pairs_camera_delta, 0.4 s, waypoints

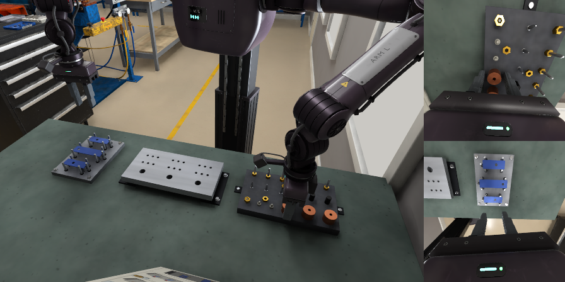R -387 -121 788, 0 79 62, -99 -10 13, 34. L 193 167 652, 0 79 61, 28 -59 76, 44. Base. Camera 571, 0 -79 -61

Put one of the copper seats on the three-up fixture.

R: position x=+0 y=+0 z=+0 rotation rx=+0.0 ry=+0.2 rz=+0.3 | L: position x=+1 y=+0 z=+1 rotation rx=+0.4 ry=-0.4 rz=-0.1 grip=-44 | base forward=+1 left=+0 turn_left=+0.0
